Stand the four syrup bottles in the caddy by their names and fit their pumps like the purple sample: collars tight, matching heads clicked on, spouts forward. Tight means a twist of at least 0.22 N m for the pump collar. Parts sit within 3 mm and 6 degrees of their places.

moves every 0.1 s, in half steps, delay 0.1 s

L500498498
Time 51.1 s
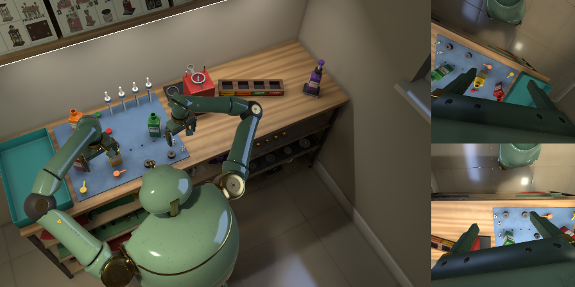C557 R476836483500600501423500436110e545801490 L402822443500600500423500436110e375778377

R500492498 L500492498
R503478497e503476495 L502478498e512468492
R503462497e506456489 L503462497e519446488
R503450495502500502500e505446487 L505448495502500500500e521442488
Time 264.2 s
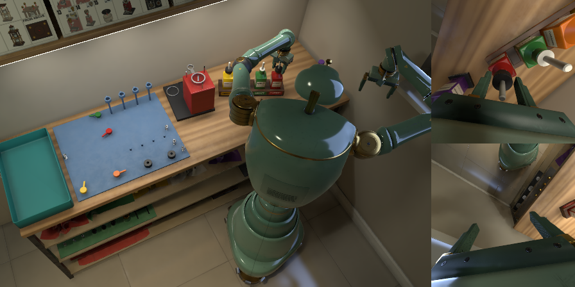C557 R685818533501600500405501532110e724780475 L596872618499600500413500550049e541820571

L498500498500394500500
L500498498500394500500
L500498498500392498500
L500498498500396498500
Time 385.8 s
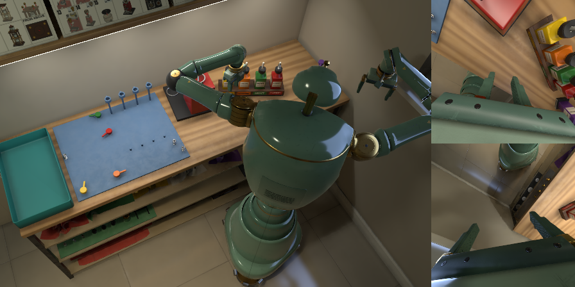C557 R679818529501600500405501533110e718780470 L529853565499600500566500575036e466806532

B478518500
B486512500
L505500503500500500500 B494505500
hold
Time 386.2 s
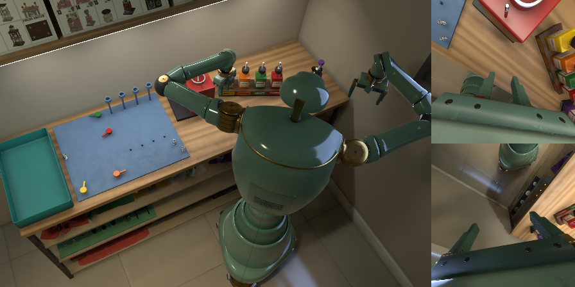C557 R671818524501600500406501533110e710780466 L522853561500600500566500575036e458806528

hold
hold
hold
hold
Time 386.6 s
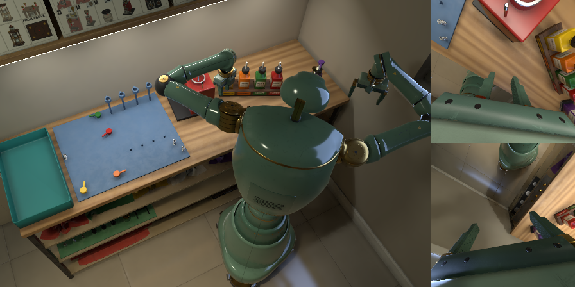C557 R671818524501600500405501533110e710780466 L522853561500600501566500575036e458806527

hold
hold
hold
L478508489500498500500
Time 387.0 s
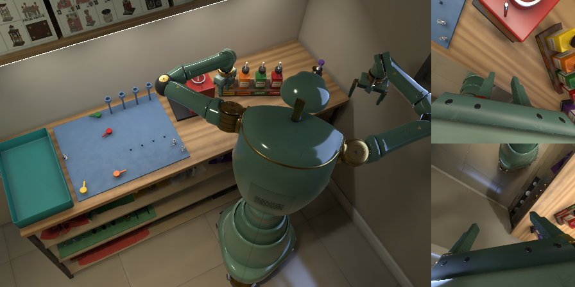C557 R671818524501600500406501533110e710780466 L521853561500600500566500575036e458806527

L453516480
L431524469500496500500
L412532460500492500500
L403534458500490500500
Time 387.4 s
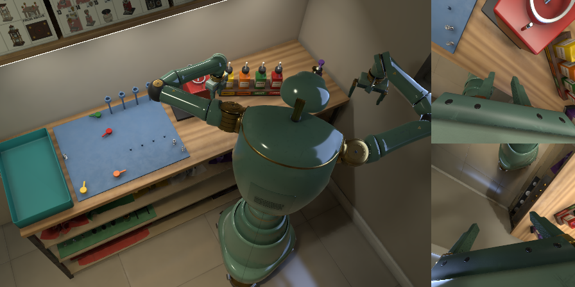C557 R671818524501600500405501533110e710780466 L507858554500600500563500578036e450799510

L399536456500490500500e478456387
L397538455500488500500e487466391
L400540452500488500500e495474399
L410548442500488500500e502480406
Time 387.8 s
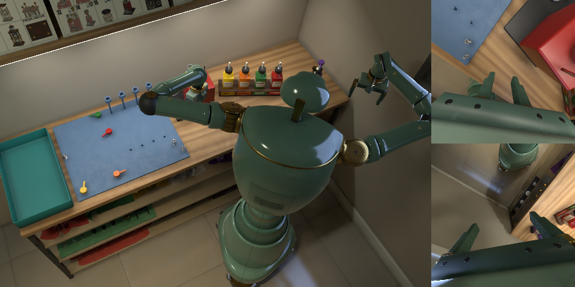C557 R671818524501600500406501533110e710780466 L485867544500600500556500583036e447791486

L427556433500488502500e507488422
L452566422500488502500e509496432
L478572415500490500500e508502442
L494570417500492500500e508506453
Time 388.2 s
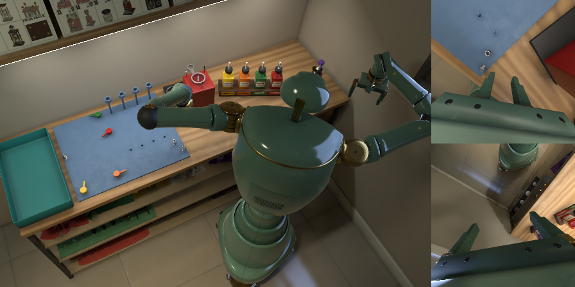C557 R671818524501600500406501533110e710780466 L473882527500600500548500588036e449790470

L502562425500492502500e506510462
L507550440500494502500
L505534458500496500500
L501516478
